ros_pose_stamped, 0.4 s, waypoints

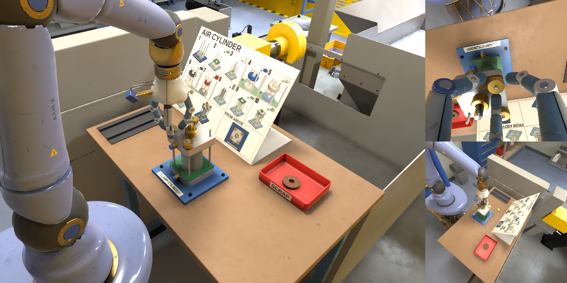R 402 100 163, 0 0 -100, 73 68 0, 35, tips 0 -26 146, 22 13 146, -22 13 146. Base. Camera 1 -407 646, 57 52 -64, 69 -72 3
pose: {position: {x: 0.4024, y: 0.0996, z: 0.1632}, orientation: {x: -0.401, y: -0.916, z: 0.003, w: 0.000}}
gripper: {position: 0.0348}
thumb: {thumb_x: 0.0000, thumb_y: -0.0259, thumb_z: 0.1463}
index: {index_x: 0.0220, index_y: 0.0125, index_z: 0.1460}
middle: {middle_x: -0.0216, middle_y: 0.0126, middle_z: 0.1463}
base: {forward: 0.0000, left: 0.0000, turn_left: 0.000}

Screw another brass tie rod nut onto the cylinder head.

pose: {position: {x: 0.4025, y: 0.0997, z: 0.1630}, orientation: {x: -0.046, y: -0.999, z: 0.002, w: -0.001}}
gripper: {position: 0.0353}
thumb: {thumb_x: 0.0000, thumb_y: -0.0261, thumb_z: 0.1464}
index: {index_x: 0.0223, index_y: 0.0128, index_z: 0.1462}
middle: {middle_x: -0.0217, middle_y: 0.0127, middle_z: 0.1464}
